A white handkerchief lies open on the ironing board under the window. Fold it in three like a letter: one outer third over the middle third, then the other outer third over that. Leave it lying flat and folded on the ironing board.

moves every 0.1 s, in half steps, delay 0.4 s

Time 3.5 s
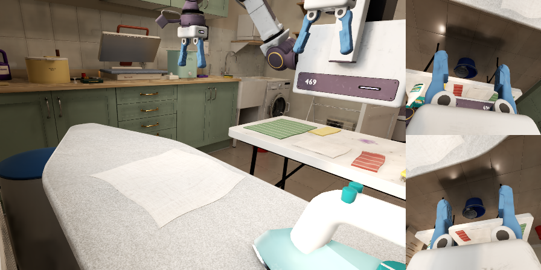C518 R493508425500600500434500575072e530444470 L556497371500600500433500575072e615440374

hold
B502497501
B509491504
B518481508
B527471512
B535463515
B541457517
B545453519
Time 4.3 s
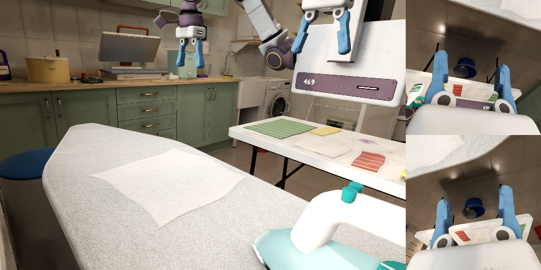C518 R489508424500600500433500574072e525444469 L552497370500600500433500574072e611440374

B547451520
B546451520
B544454519
B539459517
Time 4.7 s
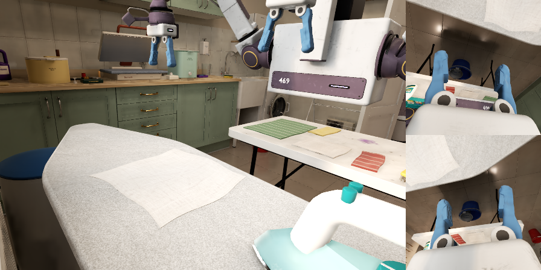C518 R466508420500600500429500571072e501444467 L532497369500600500429500571072e591440376

B533465514
B526473511
B517482507
B508492503
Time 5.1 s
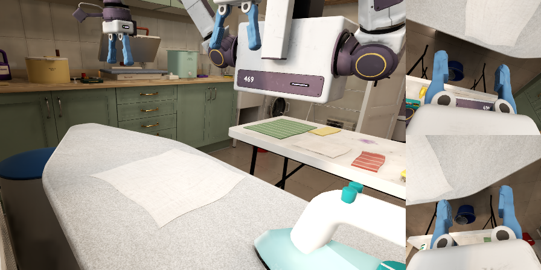C518 R441508414500600500426500567072e474444462 L510497367500600500426500567072e569440377

hold
hold
hold
hold
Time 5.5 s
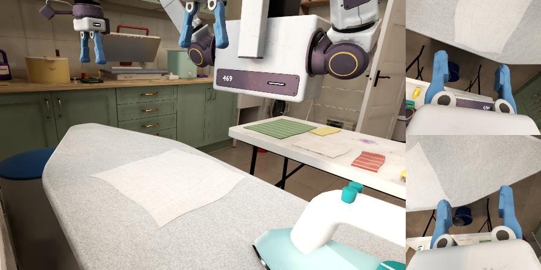C518 R430508411500600500424500565072e462444460 L500497365500600500424500565072e559440376

hold
hold
R510502482500484500500 L496502489500516500500
R519504463500468500500 L488504477500534500500
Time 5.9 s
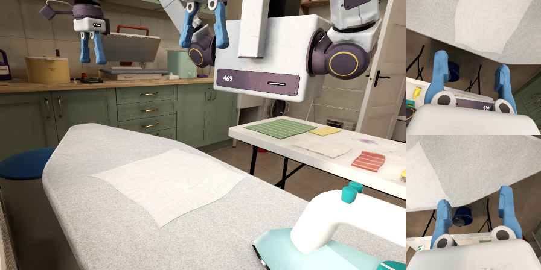C518 R431508411500600500424500565072e462444460 L501497365500600500424500565072e559440376

R534512437500450500500 L482514459500552500500
R543520420500438500500 L475524447500562500500
R553536405500430500500 L472544438500570500500
R559552397500424500500 L468562431498576501500
R562572390500418500500 L467586426498582501500
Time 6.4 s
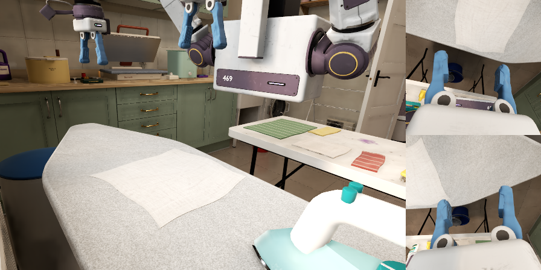C518 R433508406500600500417500555072e463444457 L499498363500600500433500575072e558441377

R562590390499414498500 L467608426499586503500
R560608394497412499500 L469630430501588502500
R556620403497412499500 L472648438501588502500
R548630417497414499500 L477658446499586503500
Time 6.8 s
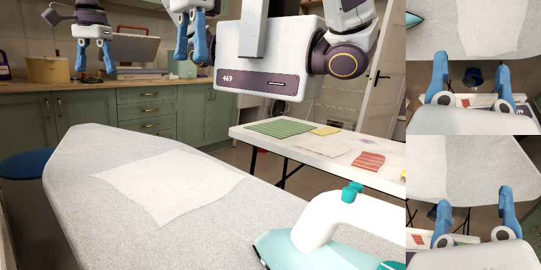C518 R441515391500600501402499520072e466447445 L495506353501600500466500594072e552445375

R539634432497416499500 L480662456499584503500
R529630447497420499500 L485658467499580503500
R521622462497426499500 L488648477499576503500
R513606476498432501500 L492630486499568503500
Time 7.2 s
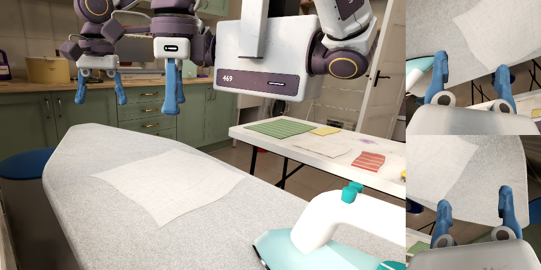C518 R450532376500600501403500474072e469456431 L490526343501600501512499599072e545454368

R508588486498442501500 L496608493499560503500
R503558493498458501500 L498572497499542503500
hold
hold
